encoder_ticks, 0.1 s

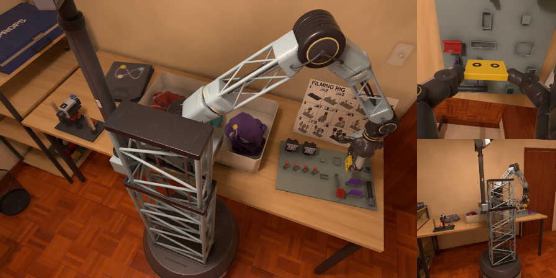R joints 68 43 -1 95 3 41 -79, 326 -663 181, 2 0 -100, 99 13 2, 54, tips 0 -40 175, 30 103 173, 0 37 178, -30 99 175. Torso joints 579. Base. Camera -507 -310 1181, 57 22 -79, 36 -93 0
2821,2539,2037,3131,2082,2516,1154,54,0,-40,175,30,103,173,0,37,178,-30,99,175,579,0,0,2048

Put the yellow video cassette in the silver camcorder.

2803,2464,2035,3168,2079,2558,1174,39,0,-24,172,30,109,170,0,13,171,-30,99,175,579,0,0,2048
